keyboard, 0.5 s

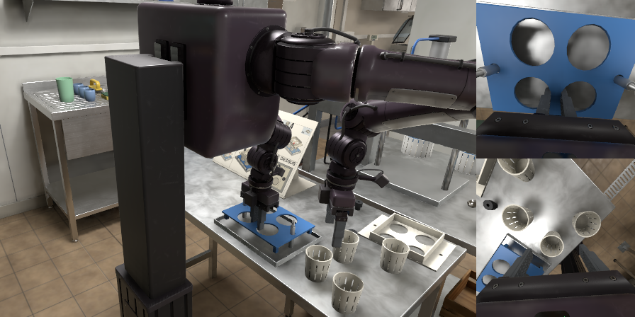R 249 490 743, 0 100 0, -7 0 -100, 89. L 81 593 918, 0 100 0, 66 0 -75, 17. Base. Camera 1501, 2 39 92, 100 -4 0

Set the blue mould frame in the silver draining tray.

L> a1 f18 z25
